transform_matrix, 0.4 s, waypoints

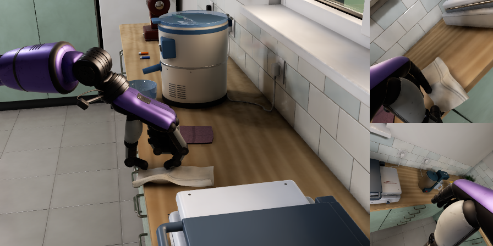R 656 93 1327, 0 0 -100, 100 0 0, 168, tips 26 -19 216, 37 182 218, 7 183 219, -22 184 213, -49 181 180. L 321 846 883, 2 1 -100, -84 -54 -3, 24, tips 29 -46 196, 29 -116 197, 11 -76 129, -17 -70 115, -37 -69 104. Camera 1119 -78 1556, -55 73 -40, 81 59 -3
right matrix: 0.000 1.000 0.001 0.656 1.000 0.000 0.000 0.093 0.000 0.001 -1.000 1.327; gripper: 0.168; thumb: 0.026 -0.019 0.216; index: 0.037 0.182 0.218; middle: 0.007 0.183 0.219; ring: -0.022 0.184 0.213; little: -0.049 0.181 0.180
left matrix: 0.539 -0.842 0.025 0.321 -0.842 -0.539 0.014 0.846 0.002 -0.028 -1.000 0.883; gripper: 0.024; thumb: 0.029 -0.046 0.196; index: 0.029 -0.116 0.197; middle: 0.011 -0.076 0.129; ring: -0.017 -0.070 0.115; little: -0.037 -0.069 0.104

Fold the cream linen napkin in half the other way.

right matrix: 0.000 1.000 0.001 0.657 1.000 0.000 0.000 0.093 0.000 0.001 -1.000 1.326
left matrix: 0.536 -0.844 0.015 0.319 -0.844 -0.536 0.015 0.846 -0.005 -0.021 -1.000 0.878; gripper: 0.005; thumb: 0.030 -0.057 0.194; index: 0.031 -0.103 0.195; middle: 0.011 -0.075 0.118; ring: -0.017 -0.070 0.106; little: -0.036 -0.070 0.096
